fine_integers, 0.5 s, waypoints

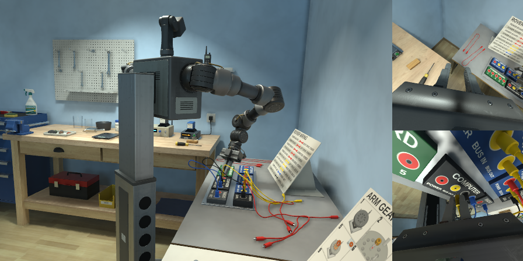R 294 -182 74, -56 -10 -82, 18 -98 0, 10. L 474 365 426, 64 -29 -71, -42 -91 0, 32. Base. Camera -670 -1163 513, 61 78 -16, 79 -61 3
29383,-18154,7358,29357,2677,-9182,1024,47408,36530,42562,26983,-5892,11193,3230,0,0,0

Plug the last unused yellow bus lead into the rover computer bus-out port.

29019,-17848,6232,29352,2676,-9189,45,47411,36562,42549,26982,-5892,11193,3230,-6,1,-2
